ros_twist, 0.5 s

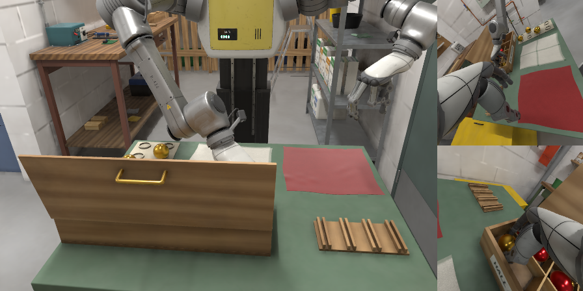R 698 60 51, -5 15 -99, 81 59 5, 29, tips 13 18 134, 16 79 136, 7 49 68, -11 47 60. L 503 347 201, 0 0 -100, -46 89 -1, 68, tips 12 -9 134, 26 -93 136, 7 -93 135, -11 -44 71. Base. Camera 1345 72 539, -88 -12 -47, -11 99 -3

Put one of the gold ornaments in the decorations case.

right_twist: {linear: {x: 0.000, y: 0.000, z: 0.001}, angular: {x: 0.00, y: 0.00, z: 0.00}}
right_gripper: {position: 0.035}
right_thumb: {thumb_x: -0.002, thumb_y: -0.012, thumb_z: 0.000}
right_index: {index_x: 0.000, index_y: 0.011, index_z: 0.001}
right_middle: {middle_x: 0.000, middle_y: 0.000, middle_z: 0.000}
right_ring: {ring_x: 0.000, ring_y: 0.000, ring_z: 0.000}
left_twist: {linear: {x: 0.000, y: 0.000, z: 0.000}, angular: {x: 0.00, y: 0.00, z: 0.00}}
left_gripper: {position: 0.068}
left_thumb: {thumb_x: 0.000, thumb_y: 0.000, thumb_z: 0.000}
left_index: {index_x: 0.000, index_y: 0.000, index_z: 0.000}
left_middle: {middle_x: 0.000, middle_y: 0.000, middle_z: 0.000}
left_ring: {ring_x: 0.000, ring_y: 0.000, ring_z: 0.000}
cmd_vel: {linear: {x: 0.000, y: 0.000}, angular: {z: 0.000}}
